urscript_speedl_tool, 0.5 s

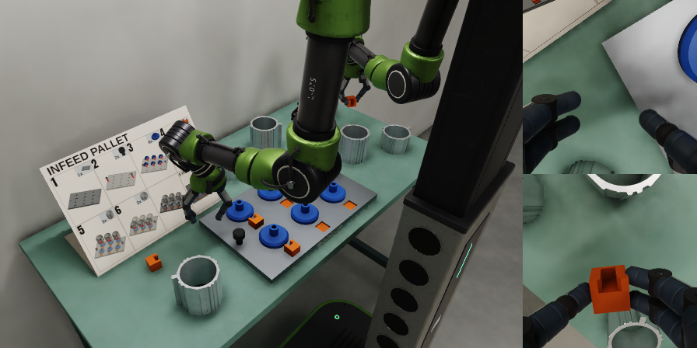R 311 710 1312, -1 100 3, -98 -1 -19, 25, tips 0 -21 144, 12 21 146, -12 21 146. L -148 781 806, -12 99 -9, 98 13 16, 49, tips 0 34 145, 12 -33 147, -12 -33 146. Base. Camera 864, 0 62 78, 100 0 0

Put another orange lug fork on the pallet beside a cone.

speedl(in_tool([0.197, 0.146, -0.014, -0.65, -0.42, 1.36]), a=5) # right
rq_move(235) # right
set_thumb([0.000, 0.000, 0.000]) # right
set_index([0.000, 0.000, 0.000]) # right
set_middle([0.000, 0.000, 0.000]) # right
speedl(in_tool([-0.070, -0.130, 0.041, 0.18, 0.18, 1.12]), a=5) # left
rq_move(155) # left
set_thumb([0.000, 0.000, 0.000]) # left
set_index([0.000, 0.000, 0.000]) # left
set_middle([0.000, 0.000, 0.000]) # left
set_base([0.000, 0.000, 0.000])
